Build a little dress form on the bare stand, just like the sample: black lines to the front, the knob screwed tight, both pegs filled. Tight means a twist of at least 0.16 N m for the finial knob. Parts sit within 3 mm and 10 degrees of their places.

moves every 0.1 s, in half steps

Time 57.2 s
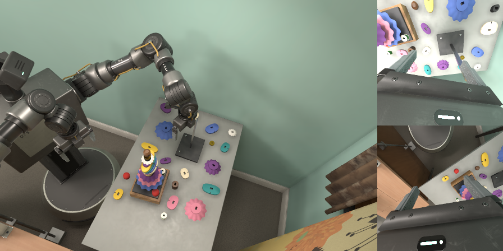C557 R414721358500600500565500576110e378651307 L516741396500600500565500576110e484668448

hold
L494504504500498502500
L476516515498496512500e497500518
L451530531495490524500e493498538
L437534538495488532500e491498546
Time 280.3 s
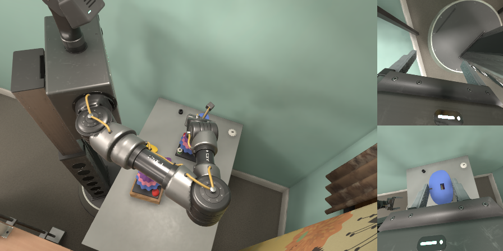C557 R534719401522572565595499469055e526652293 L410848444535593488432516428110e350731457

R459524564
R478524540
R495516518
hold
hold
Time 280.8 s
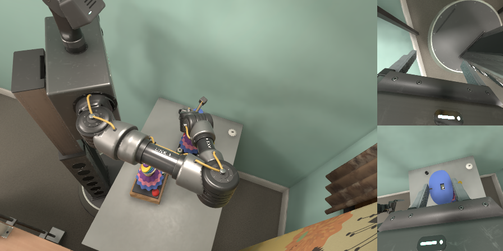C557 R530723408522572565595500468055e533654305 L410848444535593488432516428110e350731457

hold
hold
hold
hold
hold
R501506502
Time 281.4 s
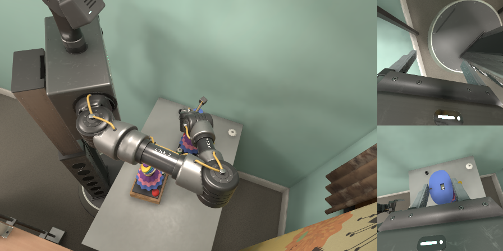C557 R530723408522572565595500468055e533654305 L410848444535593488432516428110e350731457

R501512504501500502500
R501518504
R501522502
R500522500
R499524498
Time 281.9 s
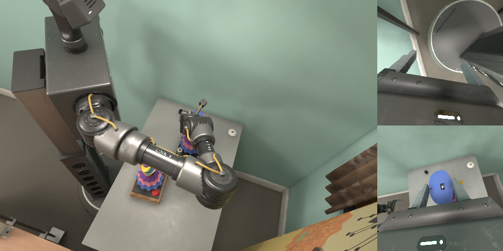C557 R530728409522572566595500468055e533658305 L410848444535593488432516428110e350731457

R500524500
R500530500
R500550500
R500570500e493558496
R500578500e491562497
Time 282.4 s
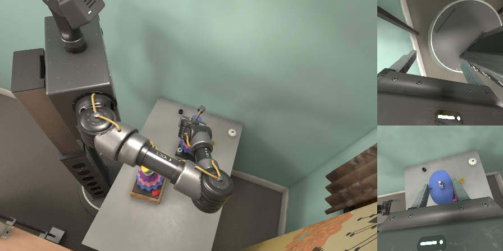C557 R530740409522572565595501468055e532668304 L410848445535593488432516428110e350731457

R500568500e489556499
R498548501e491542498
R498524501502500499514e494520495
R500508500502500499513
hold
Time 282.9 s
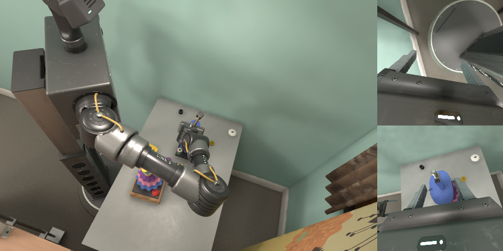C557 R530748409522572566595501468069e530676304 L410848444535593488432516428110e350731457

hold
hold
hold
R495490491498500499500
R493478477
R496464451
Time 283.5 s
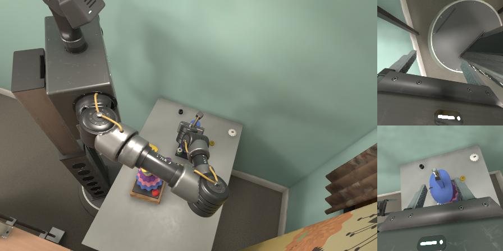C557 R530747408522572566595500468068e530674302 L410848445535593488432516428110e350731457

R501462425498504501500
R519480396493520504500
R537504378484538509500
R549524377475556514500e484458467
R553534384470568519500e511454507
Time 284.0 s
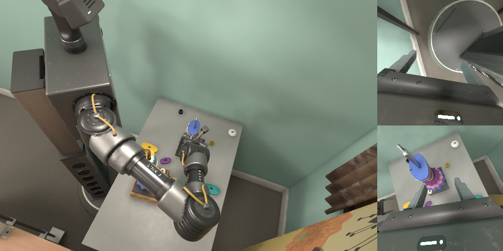C557 R534743385530577556588500452068e521666286 L410848444535593488432517428110e350731457

R554542392469574524500e529460533
R552548395473576527500e531466543
R552556395476578530500
R550560400481578533500
R547570411486578536500
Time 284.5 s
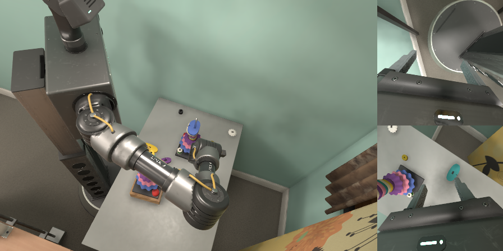C557 R546755358532593516543501410068e526659293 L410848445535593488432516428110e350731457

R545580426488576537500
R542592450494574537500
R536602473500570535500
R526608496502554527500
R517602514503534516500e518566561
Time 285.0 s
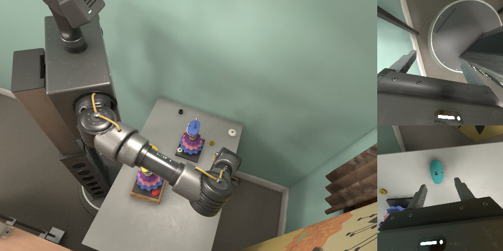C557 R556777345505600499482500402068e531671304 L410848445535593488432516428110e350731457

R507576517502516508500
R503550512501506502500
R501522504
R501508502
hold
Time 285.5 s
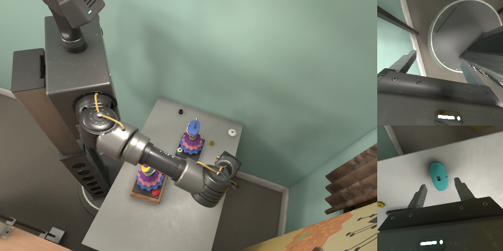C557 R558791347500600500471500404068e533679311 L410848444535593488432516428110e350731457

hold
hold
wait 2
R498510501
R499524502
R497546503
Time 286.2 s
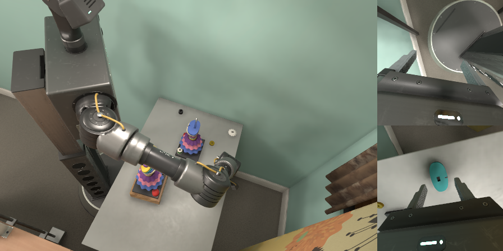C557 R557793347500600500471500404068e533680312 L410848444535593488432516428110e350731457

R497556505
R497552503
R501536502
R501518502
R500508500
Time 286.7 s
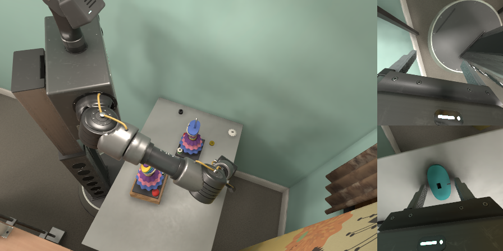C557 R557804348500600500471499404068e532688316 L410848444535593488432516428110e350731457

hold
hold
R500500500500500500478
hold
hold
hold
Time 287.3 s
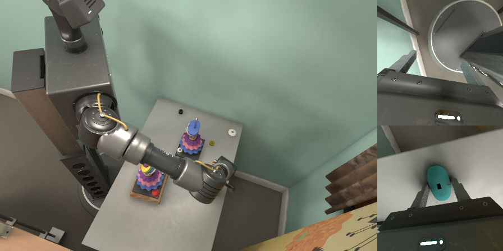C557 R557804348500600500471500404050e532688316 L410848444535593488432516428110e350731457

hold
hold
hold
R500500500500500500497
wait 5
R500484500
R499466502500502500500
R497438509500514500500
R490422522500530500500e506452479
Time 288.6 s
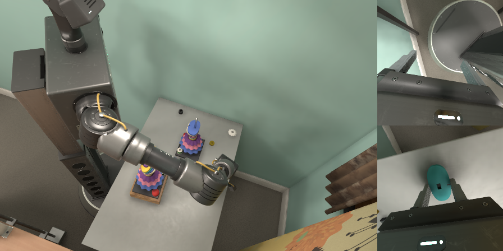C557 R557798349500600500468500405048e532684314 L410848444535593488432516428110e350731457

R483424541500548500500e507460489
R473444558500560500500e509480508
R470468567500562500500e509500524
R470482569500556500500
R473498558501536502500
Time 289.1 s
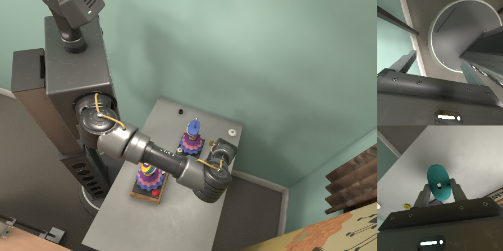C557 R551785362501600500429500429048e534680316 L410848444535593488432516428110e350731457

R480504544501516502500
R488504524
hold
R500500500500500500500
hold
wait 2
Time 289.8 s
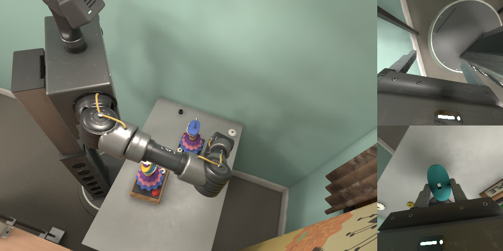C557 R549786368500600500424500435048e535681320 L410848444535593488432516428110e350731457

R500498500
R500490500e500490500 L500490500e500492500
R500476500e500474500 L500476500e500476500
R500458500e500458500 L500458500e498460501
R498446501e501450498 L500448500e496450499
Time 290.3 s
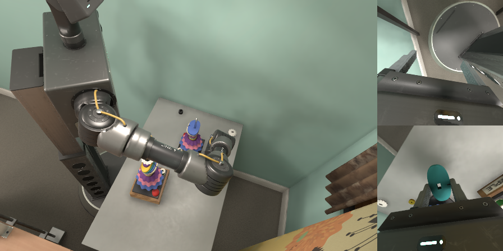C557 R549780368500600500424500435048e535677320 L410842444535593488432516428110e350727457

R498442501e501448498 L498444501e493448498
R500448500e502450499 L500448500e496450499
R500454500e500454500 L500454500e500454500
R500456500e500454500 L500456500e500454500
R501456502e500456500 L500456500e500456500
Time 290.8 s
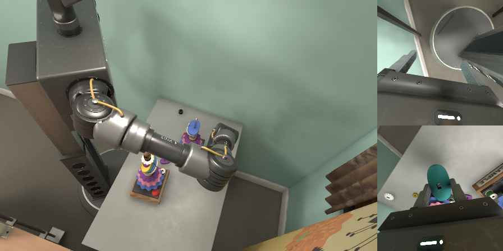C557 R548769368500600500424500435048e535665319 L410831445535593488432516428110e349714456

R500462500e501460502 L500462500e504460501
R500474500e499470504 L500474500e511468501
hold
hold
hold
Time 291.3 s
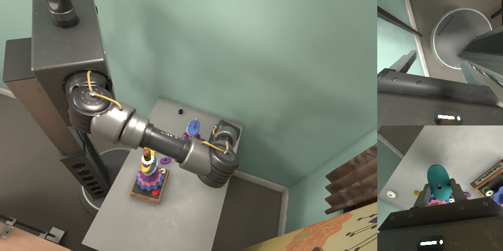C557 R548764368500600500424500435048e535659320 L410825445535593488432516428110e350708457

hold
hold
R498484501
R499468502500502500500
R498438509500510500500
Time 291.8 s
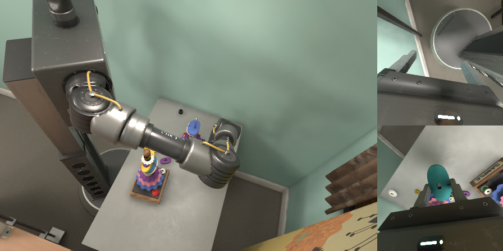C557 R548760368500600500424500436048e535657319 L410825444535593488432516428110e350708457

R492416515500520500500
R487404525500538500500
R482404532500554500500
R478410544500562500500e516442526
R472416552500564500500e521424548
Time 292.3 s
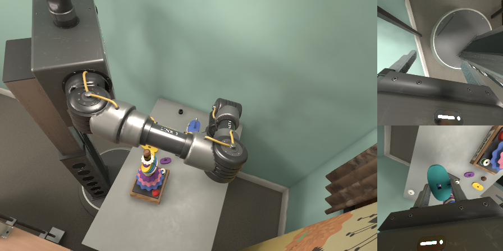C557 R545739374501600500407501464048e538646319 L410825444535593488432516428110e350708457

R466424560499564502500e520418561 Le498500501
R464432567501562502500e516424568 Le496502501
R457444573501562502500e512440576
R455452580500560500500e509444587
R454476585499548502500e506468596
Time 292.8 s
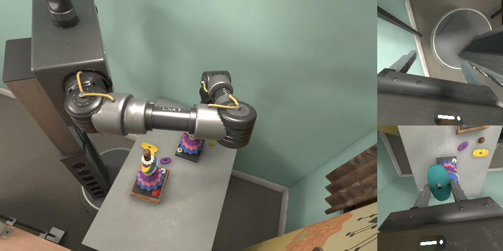C557 R536723391501600500401501517048e542629336 L410825444535593488432516428110e350708457

R457494586501534502500e501492596
R467508566500518500500
R481514541
R492512517
hold
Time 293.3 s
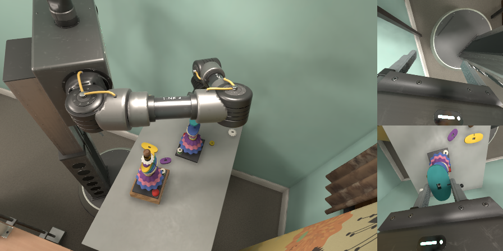C557 R529724405500600500405501532048e542629352 L410825445535593488432516428110e350708457

hold
hold
hold
hold
hold
hold
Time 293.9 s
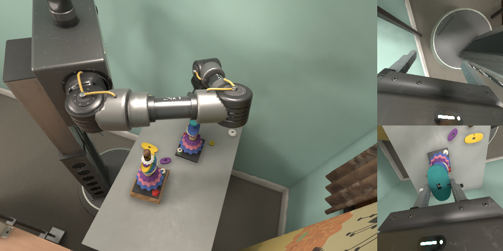C557 R529724405500600500405500532048e542629352 L410825445535593488432516428110e350708457

hold
R501504504501500502500
R505506509
R505510511
R507512508
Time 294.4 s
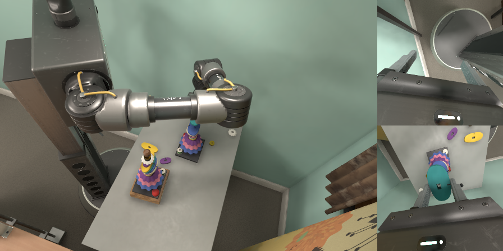C557 R530725406500600500405500532048e542630353 L410825444535593488432516428110e350708457

R504516505
R502520501
R500522500
R499522498
R498522501
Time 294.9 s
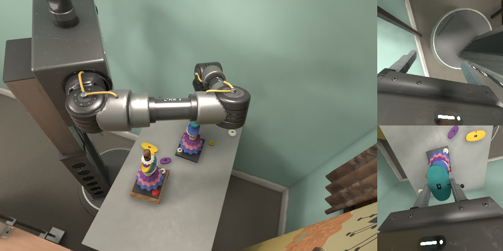C557 R530730407500600500405500532048e542634354 L410825444535593488432516428110e350708457

R498526501
R500540500
R500558500
R500566500e497542509
R500560500
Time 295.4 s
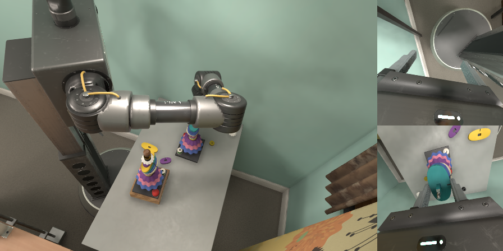C557 R530740407499600500405499532048e541642355 L410825444535593488432516428110e350708457

R500540500
R498522501500500500513
R498508501
hold
hold
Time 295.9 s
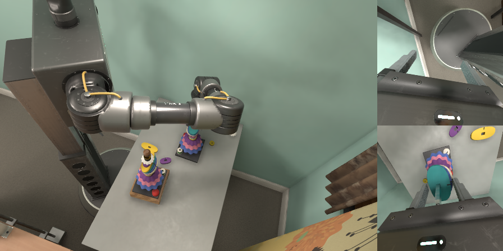C557 R530748407499600500405499532061e541646356 L410825444535593488432516428110e350708457

hold
hold
R500486500
R500466500499500498500
R500436494
R495416483
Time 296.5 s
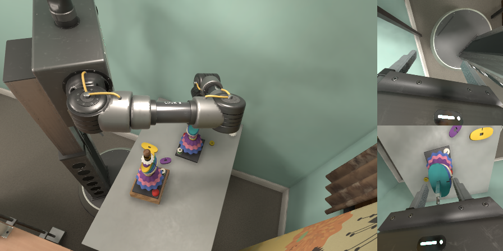C557 R530741407500600500405500532061e541642355 L410825444535593488432516428110e350708457

R475430451
R454464422500500500497e504470436
R434518411500500500507
R424560427501494502504
R416588450504474501500
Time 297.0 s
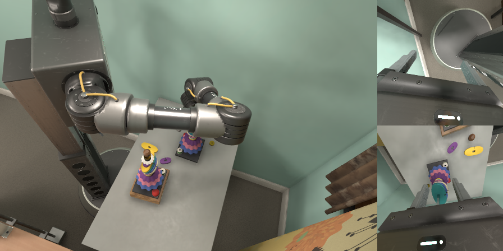C557 R518737391501600501405500531058e542640343 L410825444535593488432517428110e350708457

R415592475510450499504
R420586497516432499500
R423580508519422501500e478590475
R427578515520418503500e476584474
R429576521520418504500e473576481
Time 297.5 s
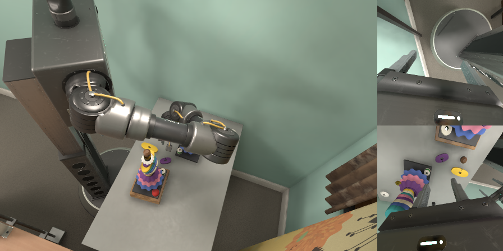C557 R499758389497599512403500476052e538663338 L410825444535593488432516428110e350708457

R429576529519418507500
R431574535517420509503
R430574539514420512500
R431574541513420515500
R435576542510432514496
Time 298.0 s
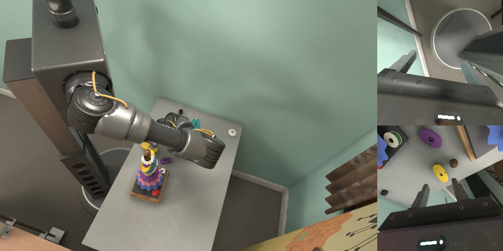C557 R481777398477596516441499419055e531679343 L410825444535593488432516428110e350708457

R445574541507450510500e469550572
R463562530504472505500e472540554
R482542516e479526529
R493520506
R498508501
